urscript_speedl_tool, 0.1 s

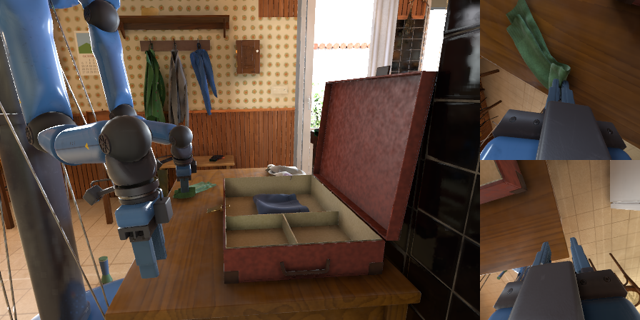R -161 289 418, 9 100 0, 0 0 -100, 40. L -215 341 944, -8 93 37, 20 37 -91, 7. Base. Camera 388, -1 24 97, 100 2 0

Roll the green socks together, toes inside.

speedl(in_tool([0.000, 0.000, 0.000, 0.00, 0.00, 0.00]), a=5) # right
rq_move(146) # right
speedl(in_tool([-0.003, -0.020, -0.005, -0.39, -0.01, 0.18]), a=5) # left
rq_move(254) # left
set_base([0.000, 0.000, 0.00])
